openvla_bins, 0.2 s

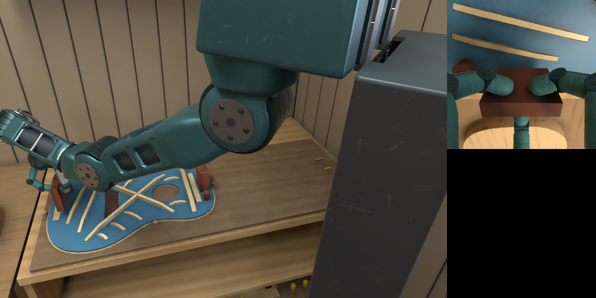R -449 111 913, 3 85 52, -24 51 -82, 23, tips 0 -19 135, 16 9 134, -19 11 135. Base. Camera 665, 0 -85 -52

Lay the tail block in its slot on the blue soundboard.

116 137 130 129 127 127 14 128 128 128 128 128 128 128 128 128 128 128 128
